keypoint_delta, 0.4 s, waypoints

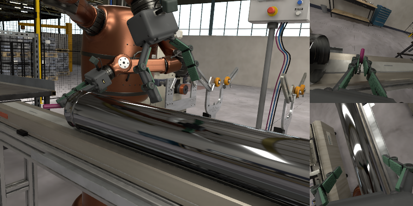R 58 82 583, 43 90 -5, -64 27 -72, 138. L -319 194 929, -70 52 -50, -61 -6 79, 15. Camera 1115, 1 19 98, 100 -6 0

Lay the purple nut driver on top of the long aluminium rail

R500500500 L493532499513510489503506503
